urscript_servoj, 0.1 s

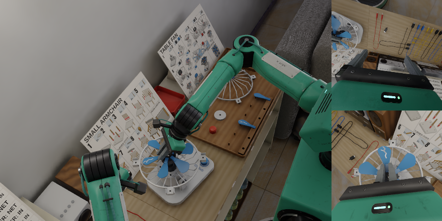R joints 92 26 -93 109 -113 61 45, 592 41 226, 41 40 -82, 70 -71 0, 11. L joints 106 56 -75 100 105 -116 49, 537 335 428, 0 0 -100, 0 100 0, 110. Torso joints 603. Base. Camera 140 598 1322, 37 -53 -76, -87 -47 -10
servoj([1.6111, 0.4562, -1.6270, 1.9070, -1.9742, 1.0602, 0.7921]) # right
rq_move(230) # right
servoj([1.8453, 0.9763, -1.3039, 1.7482, 1.8310, -2.0206, 0.8534]) # left
rq_move(0) # left
set_torso([0.603])
set_base([0.000, 0.000, 0.0000])

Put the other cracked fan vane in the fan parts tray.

servoj([1.6015, 0.4586, -1.6314, 1.9097, -1.9861, 1.0560, 0.7951]) # right
rq_move(238) # right
set_base([0.000, 0.000, -0.0001])
